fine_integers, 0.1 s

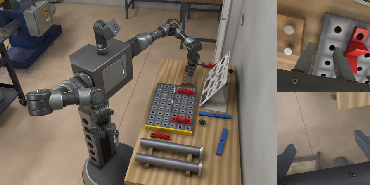R 376 -383 1172, 0 0 -100, 90 45 0, 110. L 376 571 958, 0 -1 -100, 38 -92 1, 36. Base. Camera 1069 -999 2238, -47 61 -64, 81 58 -3
37613,-38347,117202,-16529,-26687,33,11000,37643,57055,95806,30731,6092,-33,3642,0,0,0

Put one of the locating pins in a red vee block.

37615,-38359,117199,-16529,-26689,41,11000,36107,62013,94233,30786,6116,-14,3642,-15,2,0
